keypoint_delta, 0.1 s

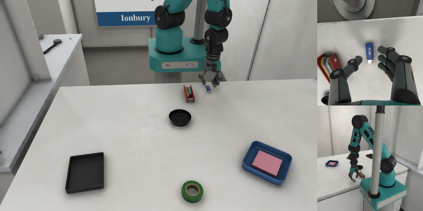R 236 596 950, 0 100 0, 100 0 5, 30, tips 0 -23 122, 19 21 123, 0 22 123, -19 22 123. Camera 635, 0 61 79, 100 0 0

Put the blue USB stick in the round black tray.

R500509501504500500495500500t500500500i500500500m500500500r500500500
